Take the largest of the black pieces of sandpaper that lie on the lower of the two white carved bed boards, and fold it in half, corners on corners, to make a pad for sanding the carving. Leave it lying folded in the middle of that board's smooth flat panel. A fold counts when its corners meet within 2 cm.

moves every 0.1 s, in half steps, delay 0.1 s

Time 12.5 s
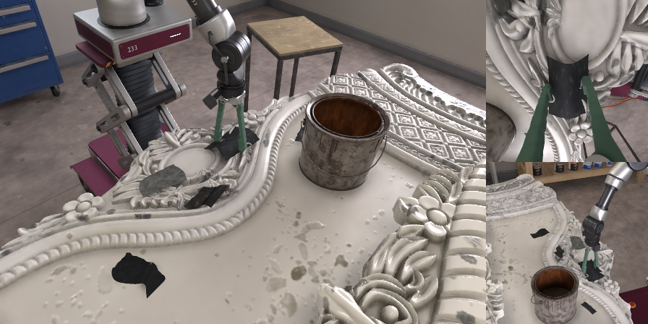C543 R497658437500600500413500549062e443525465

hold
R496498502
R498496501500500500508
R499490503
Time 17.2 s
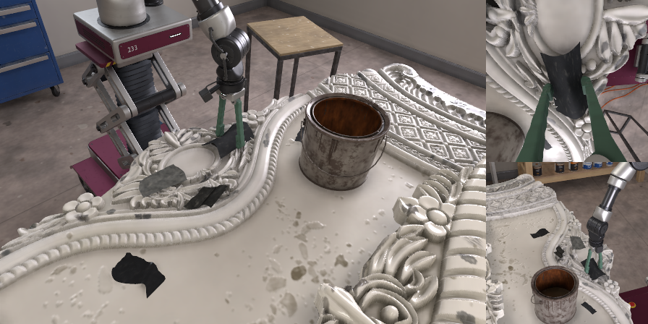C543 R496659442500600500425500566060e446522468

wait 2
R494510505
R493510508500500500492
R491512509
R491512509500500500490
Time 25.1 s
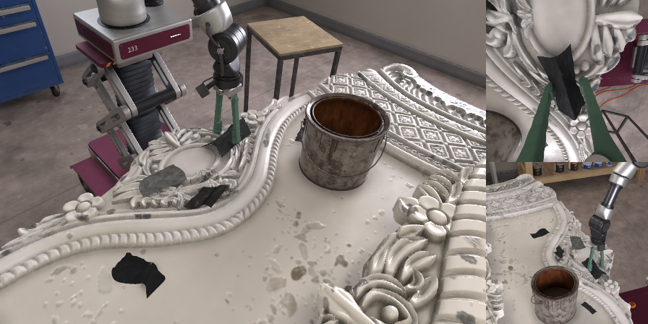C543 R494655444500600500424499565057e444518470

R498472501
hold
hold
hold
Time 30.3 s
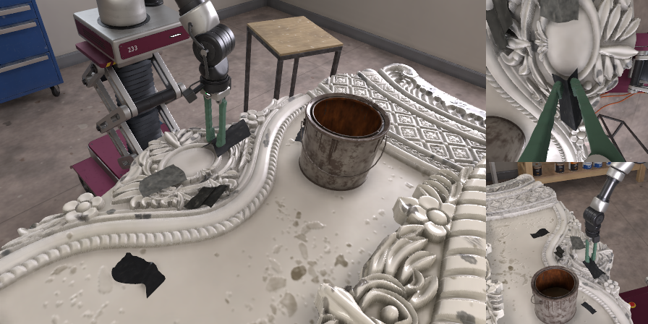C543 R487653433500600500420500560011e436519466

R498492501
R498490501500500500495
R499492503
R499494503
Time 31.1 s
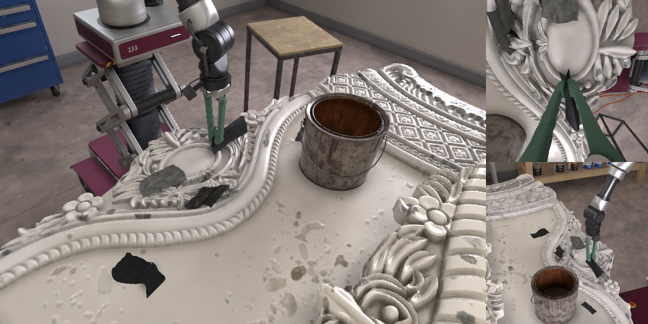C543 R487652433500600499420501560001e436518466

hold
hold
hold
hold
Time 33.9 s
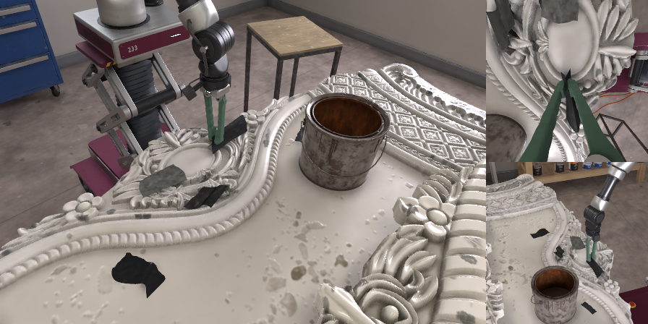C543 R487652433500600499420501560001e436518466

hold
hold
R498504501
R498508501501500502518
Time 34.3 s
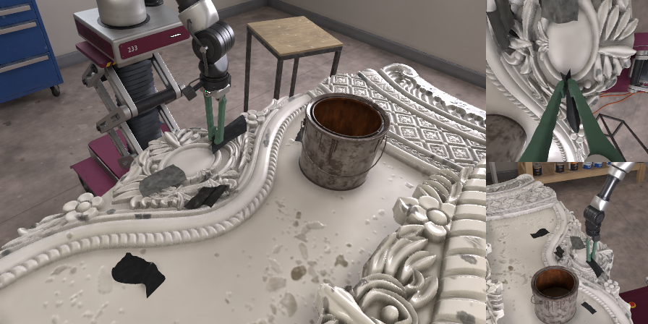C543 R487652433500600499420501560001e436518466

hold
R498500501
hold
R496498502499500498529
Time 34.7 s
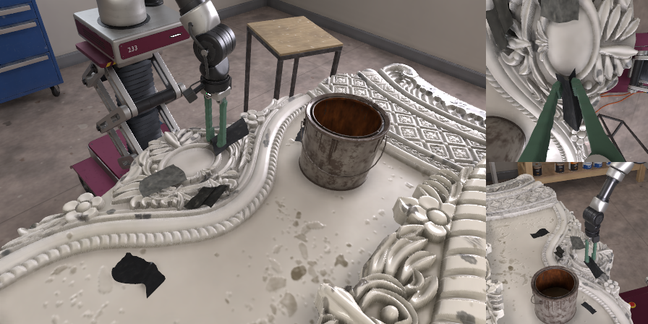C543 R487653433499600500420500560019e436519465

R499494503
R500490504500500500518
R505482511
R515478522
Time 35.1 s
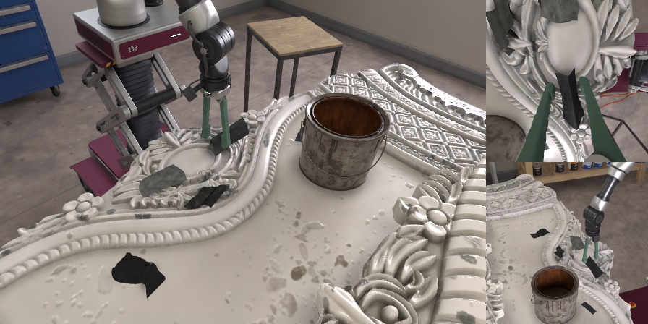C543 R488651434500600500420500560052e436518466

R530480543
R544488561
R551494571
R551496571
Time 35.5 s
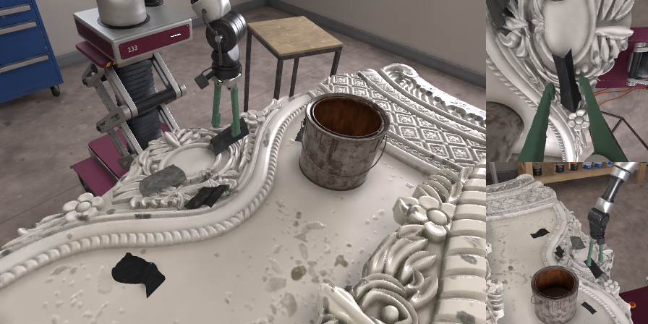C543 R496649445500600500420500560052e443514472

R540498558
R527500540
R512500521
hold
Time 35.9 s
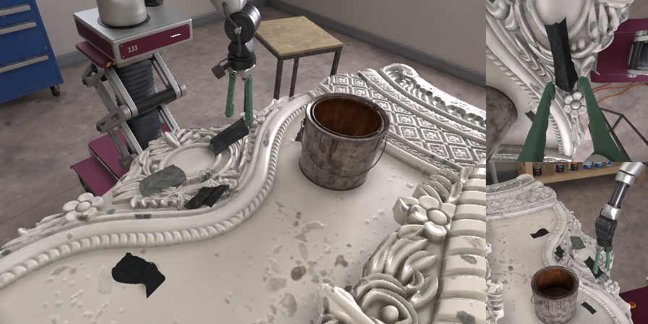C543 R503649454500600500420500560052e449514476

hold
hold
R501508506499502498496
R503518510499504498492
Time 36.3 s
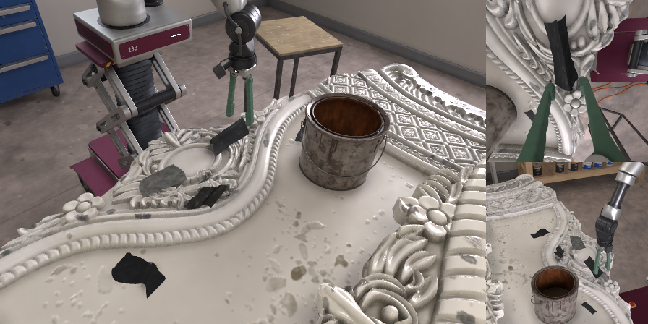C543 R503649454500600500420500561051e449514476

R502520508
R500516504500502500500
R499508503
hold
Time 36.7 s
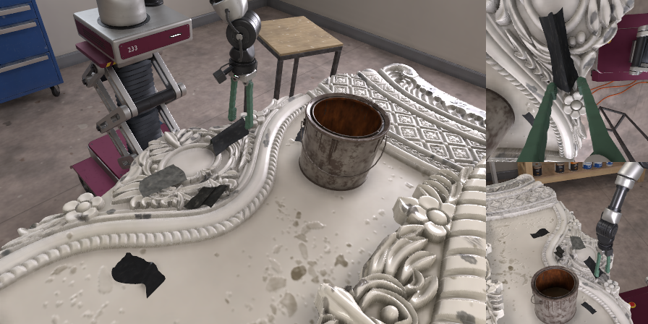C543 R504653455500600500422500562044e451516476

hold
R498498501500500500497
hold
R499498503500500500487
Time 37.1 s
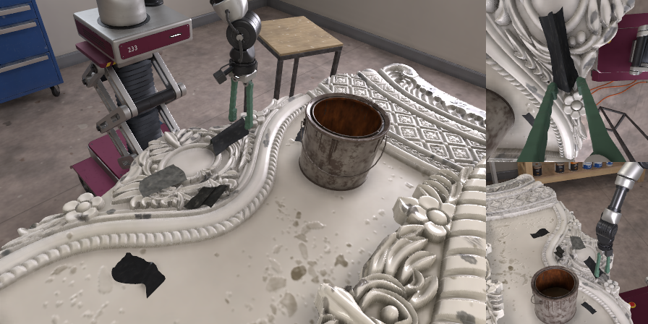C543 R504653455500600500422500562041e451516476

hold
hold
hold
R496498502499500498487
hold
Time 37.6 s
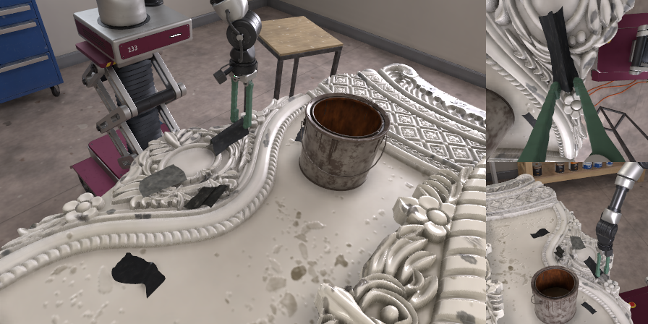C543 R504653455500600500422500562023e451516476

R498496501
hold
hold
hold
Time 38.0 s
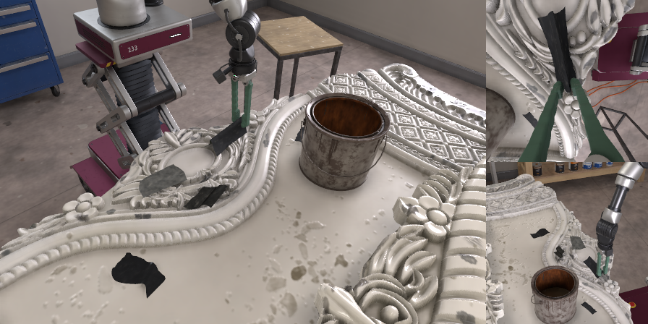C543 R504653455501600500422501562015e451516476

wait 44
R497498504500500500492
R497494504
R498492501500500500493
R498492501
R498494501500500500495
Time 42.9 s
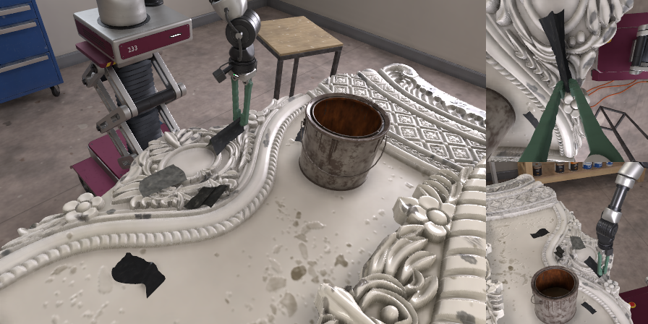C543 R504652455501600500422500562005e450515476

hold
hold
hold
R497498504
hold
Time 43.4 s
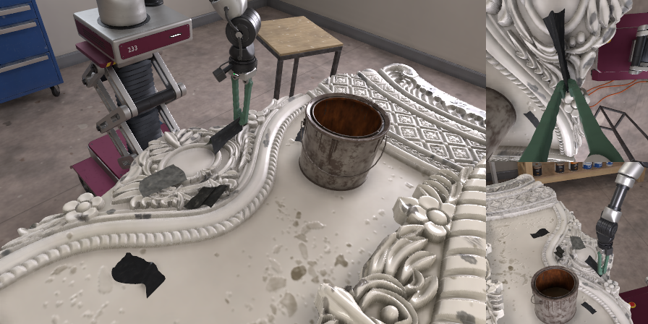C543 R504652455501600500422500562001e450515476

hold
R498498501
hold
R499500503
R499506503498500501500
R498506501498500501518
hold
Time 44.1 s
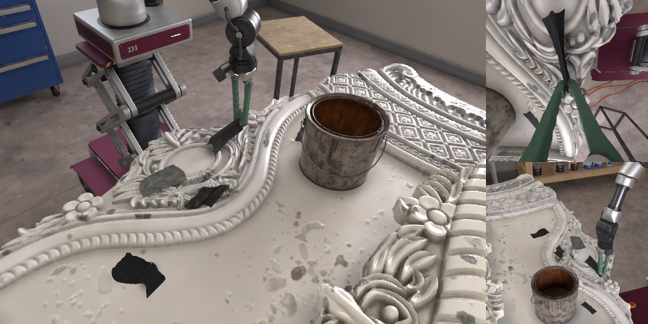C543 R504653455500600500422500563002e451516476

hold
R499498503
R499496503500498500525
R497492499
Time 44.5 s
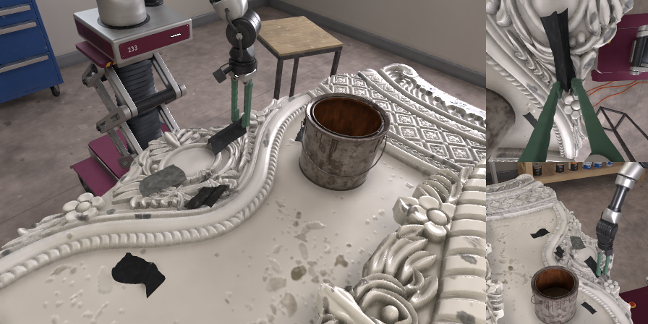C543 R504653455500600500422500562024e451516476

R492486493500500500514
R484480486
R475480472
R465486461
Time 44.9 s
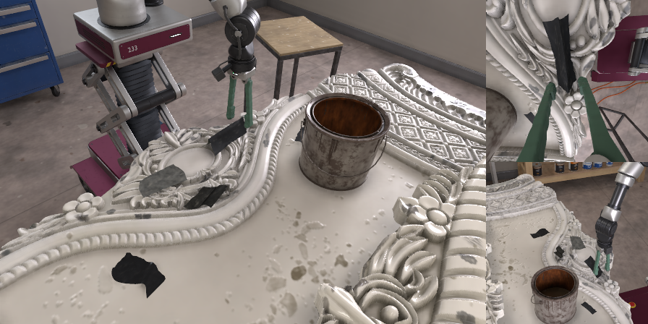C543 R502650453500600500422500562048e447514475

R465494461
R474498470
R485500483
hold
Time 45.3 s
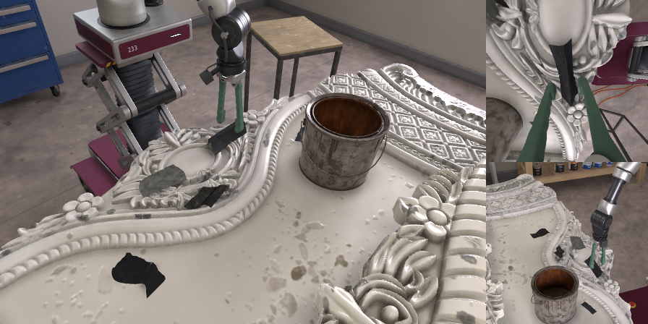C543 R496649445500600500422500562048e442514472

hold
hold
R489504501498510501494
R482512500498516501489
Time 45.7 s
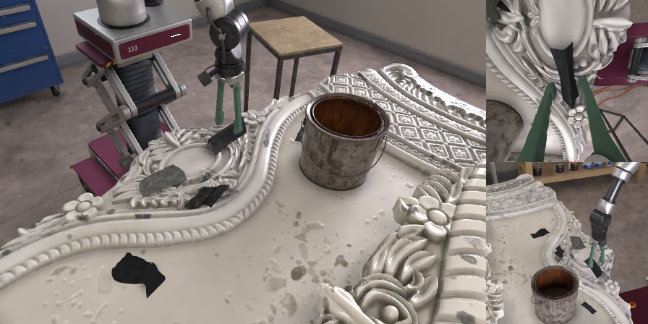C543 R495649444500600500422500563048e442514472

R485512501500512500500
R494508501
R498504501
hold
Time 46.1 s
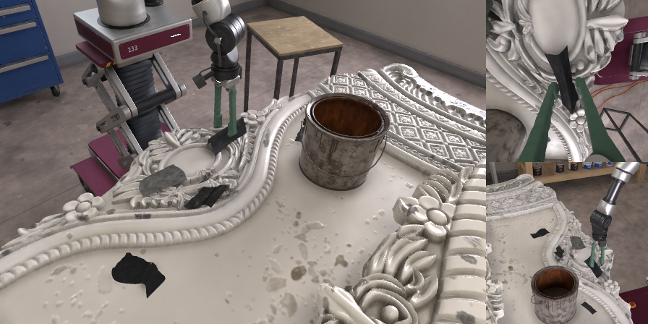C543 R493651444500600500427500568037e443515471

hold
R498498501500500500494
hold
hold
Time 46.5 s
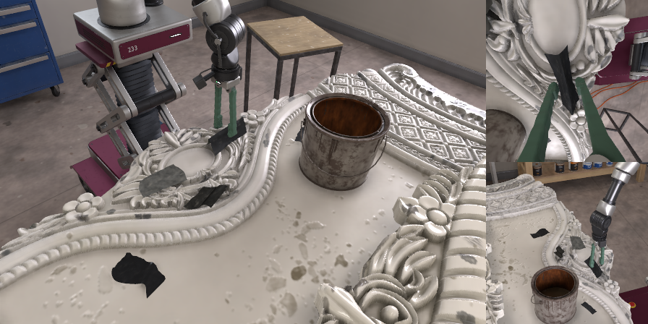C543 R493652444499600500427500568031e443515471

hold
R497498504499500498485
hold
R498496501
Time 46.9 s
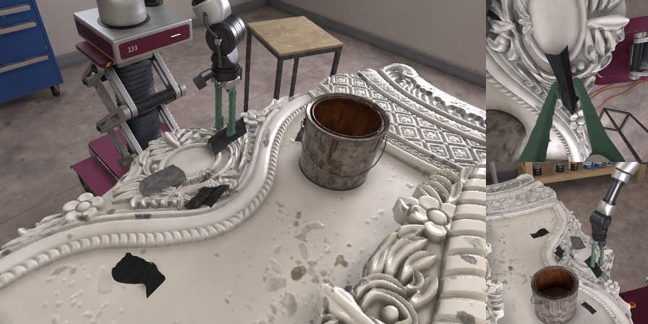C543 R493652444500600500427500568016e443515471

hold
hold
R497498504498500501491
hold
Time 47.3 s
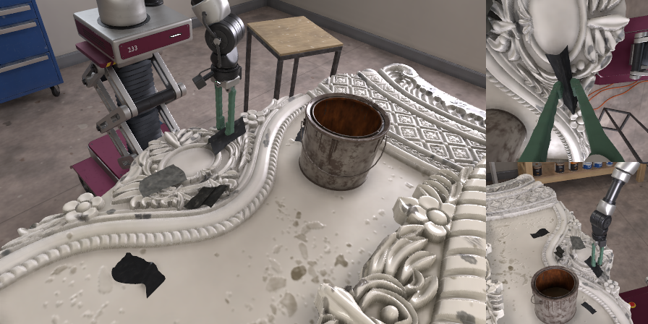C543 R493651444500600500427500568011e443515472

R499498503500500500500
R498498501
R498498501500500500495
R499496503
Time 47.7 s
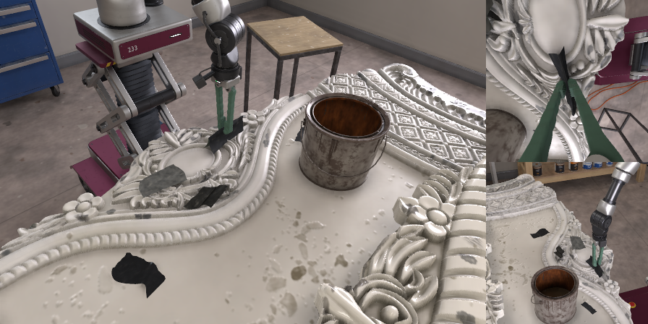C543 R493651444500600500427500568002e443515472

R499492503
R498486501
R498482501
R499476503
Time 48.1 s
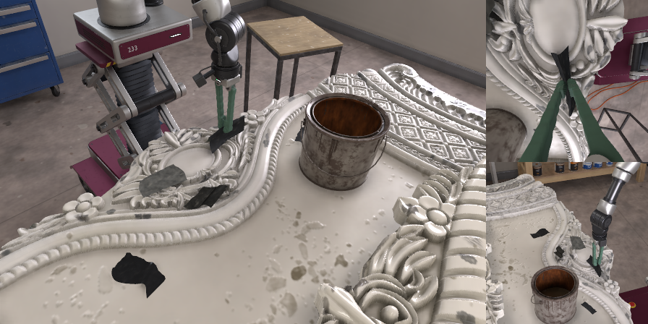C543 R493650444500600500427500568001e442514472

R499472503
R496480502
R496492502
hold
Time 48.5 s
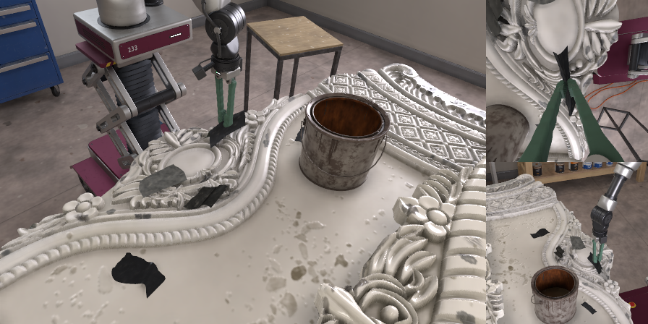C543 R493645444500600500427500568001e440511473

hold
hold
hold
hold
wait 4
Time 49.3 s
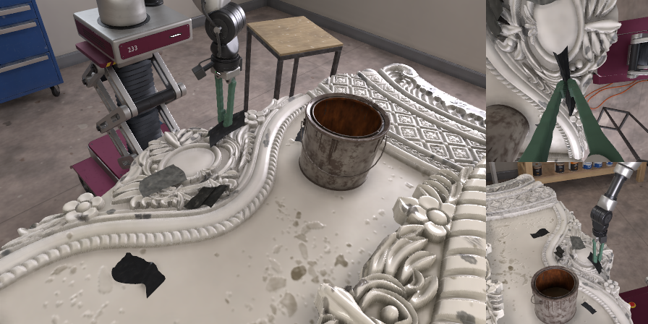C543 R493645444500600500427500568001e441511473

hold
hold
hold
hold
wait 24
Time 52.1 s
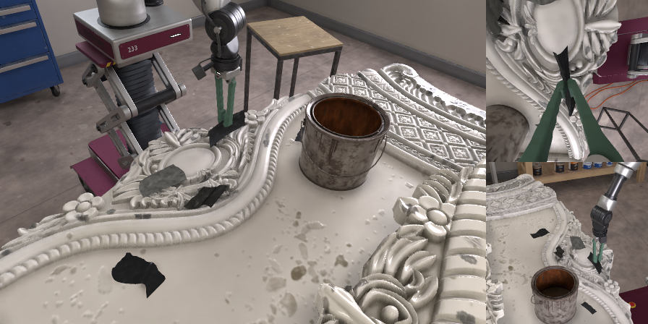C543 R493645444500600500427500568001e441511473

hold
hold
hold
hold
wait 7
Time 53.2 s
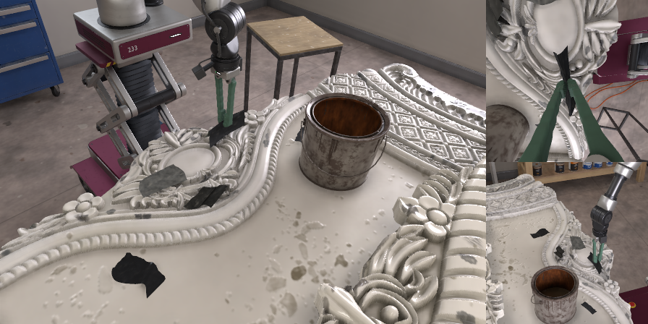C543 R493645444500600500427500568001e441511473

hold
hold
hold
hold
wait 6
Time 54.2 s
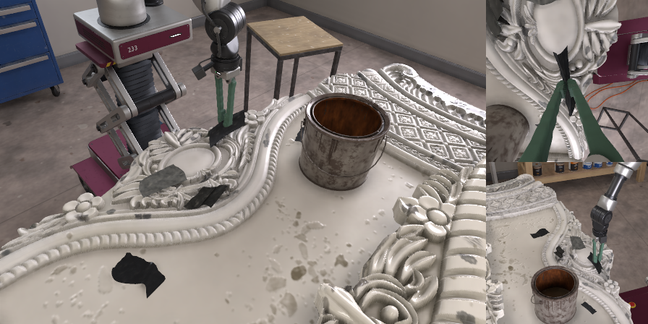C543 R493645444500600500427500568001e441511473

hold
hold
R506480481490502489500
R514464457479504479500
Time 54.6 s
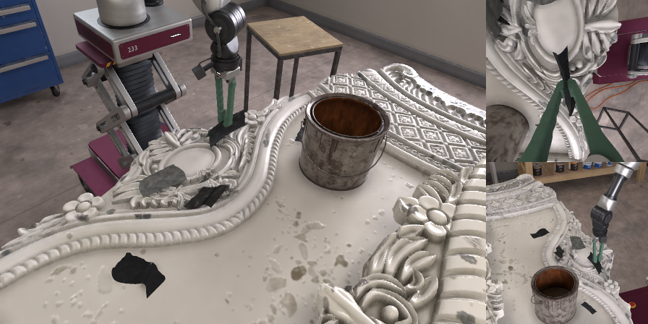C543 R493645444501600499427501568001e440510474

R517462440475504477500
R523470433474504475500
R525480425472502476500
R527484420472504476500
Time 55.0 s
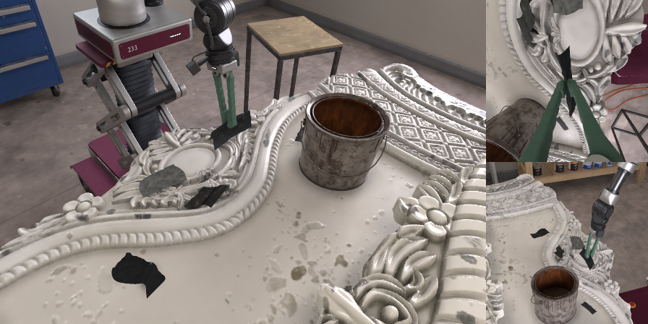C543 R498638430518597481432526568001e439505478

R527490415473504478500
R529496410472504476500
R529500405472504476500
R531504404472504476500
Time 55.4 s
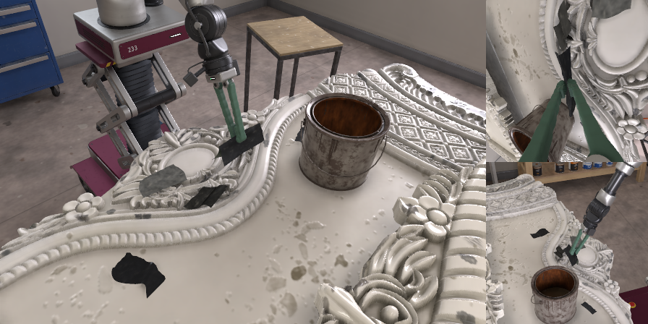C543 R504637410533587463440550563001e446510478

R531510404472504476500
R531516404472504476500
R529520405471504474500
R528522408471504474500
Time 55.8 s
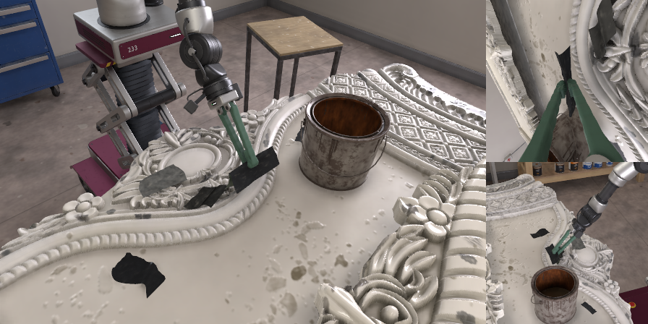C543 R511640389545572447452570554001e457524475

R526528413472504476500
R525532420473506478500
R523538426478504482500
R521542434485502487500
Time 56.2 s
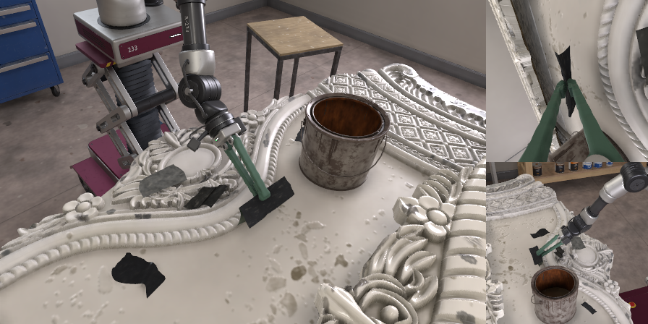C543 R517646370554553434466585540001e464545469

R514550444
R512550456
R505534478499502498500
R498512496
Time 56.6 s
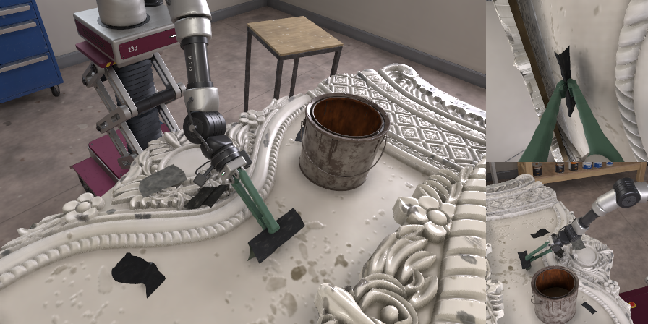C543 R521656358556547432470588537001e462562464

hold
hold
hold
hold
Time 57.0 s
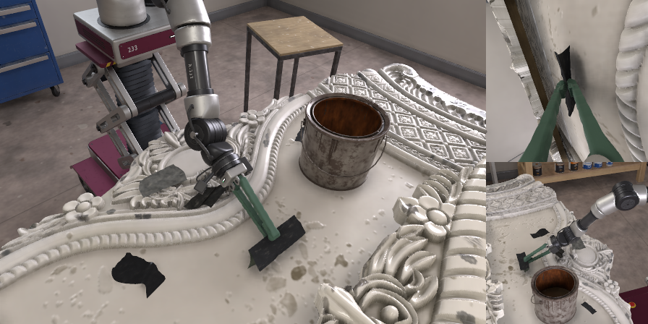C543 R521657358555547431471588537001e462562464

hold
hold
R498500505
R498504505
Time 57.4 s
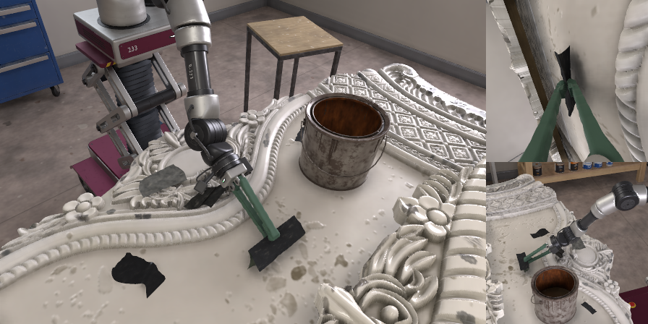C543 R521657358555547431471588537001e462562464

R498508505
R498510505
R498510505
R498510505
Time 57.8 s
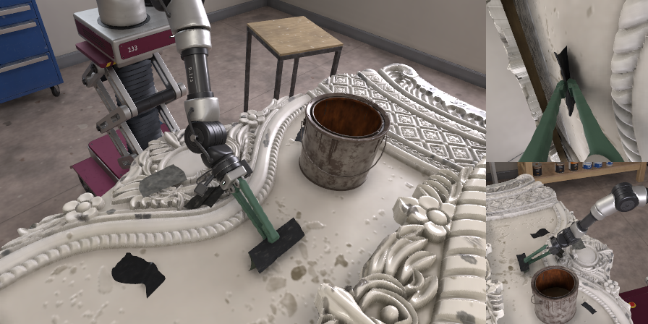C543 R521659358555547431471588537001e462564464

R498510505
R499510507
R499510507
R499510507
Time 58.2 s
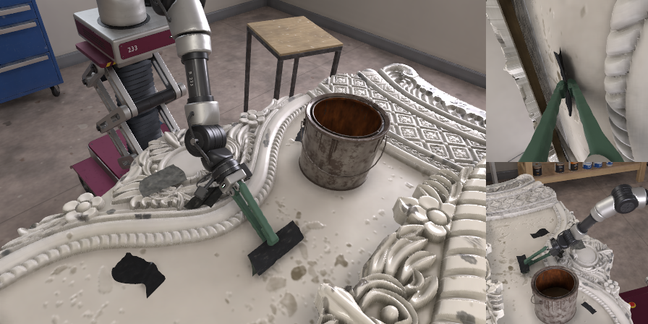C543 R521661358556547431471588536001e462566464

R498498505
hold
hold
hold
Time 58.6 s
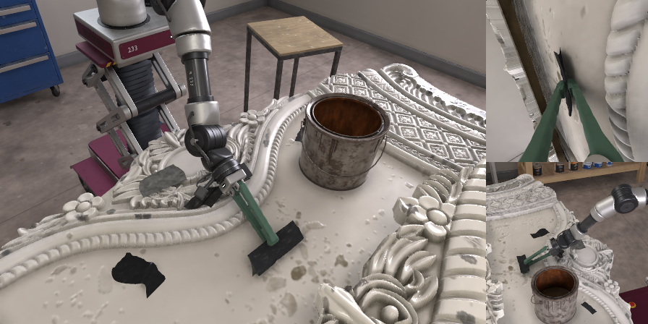C543 R521661358555547431471588537001e462566464

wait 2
R502492504
R502486504500498500518
R502480504
R501476502500500500528
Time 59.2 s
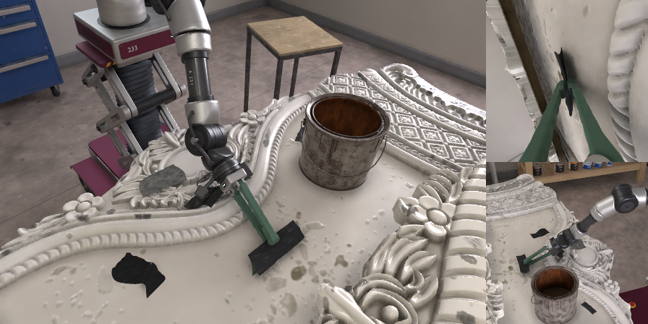C543 R521659357556547432470588537014e461564463

R504474503
R502474504500500500503
R500474504
R498470505
